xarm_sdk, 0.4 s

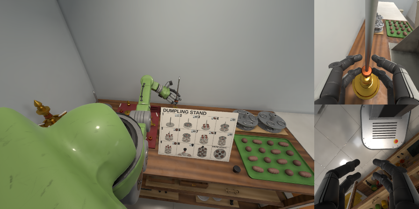R 192 -176 705, 0 0 -100, 0 100 0, 29, tips 18 -23 147, 18 23 146, -18 23 146, -18 -23 147. L 634 492 984, 65 -51 -57, -61 -79 0, 21, tips 18 19 147, 18 -18 146, -18 -19 147, -18 20 147. Base. Head 50 42. Camera 85 66 1545, 48 57 -67, 77 -64 0
right.set_servo_cartesian([192.2, -176.0, 704.8, -180.0, -0.1, 180.0])
right.set_gripper_position(198)
right.move_thumb(18.4, -22.8, 146.6)
right.move_index(18.4, 22.6, 146.3)
right.move_middle(-18.4, 22.6, 146.3)
right.move_ring(-18.4, -22.6, 146.6)
left.set_servo_cartesian([633.9, 492.4, 984.3, -180.0, -55.3, -37.9])
left.set_gripper_position(139)
left.move_thumb(18.5, 18.6, 146.6)
left.move_index(18.4, -18.0, 146.1)
left.move_middle(-18.4, -18.7, 146.5)
left.move_ring(-18.4, 19.8, 146.9)
base.move(0.0, 0.0, 0.0)
head.move(49.9, 42.0)

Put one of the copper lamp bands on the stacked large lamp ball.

right.set_servo_cartesian([192.4, -176.1, 704.7, -180.1, 0.0, 180.0])
right.move_thumb(18.4, -23.0, 146.6)
right.move_index(18.4, 22.8, 146.3)
right.move_middle(-18.4, 22.8, 146.3)
right.move_ring(-18.4, -22.7, 146.5)
left.set_servo_cartesian([634.0, 492.2, 938.4, -179.7, -55.2, -37.9])
left.set_gripper_position(138)
left.move_thumb(18.5, 18.7, 146.6)
left.move_index(18.4, -18.3, 146.2)
left.move_middle(-18.4, -6.0, 141.8)
left.move_ring(-18.4, 5.8, 141.9)
base.move(-0.2, 0.0, 0.0)
